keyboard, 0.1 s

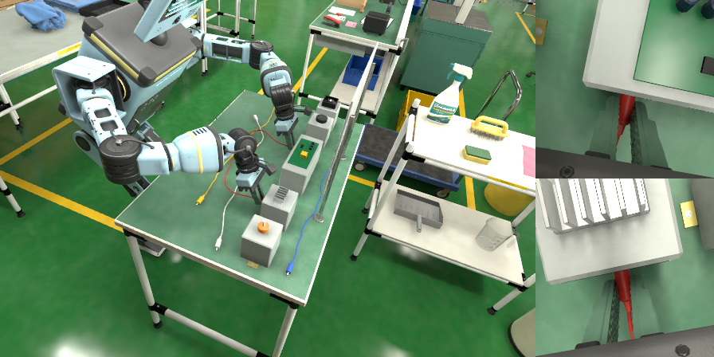R 53 757 705, 33 94 -13, -37 0 -93, 13. L 173 758 996, 32 94 -13, -38 0 -93, 13. Base. Camera 816, 7 69 72, 99 -10 0

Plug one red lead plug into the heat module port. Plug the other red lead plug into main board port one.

R> x13 L> x13
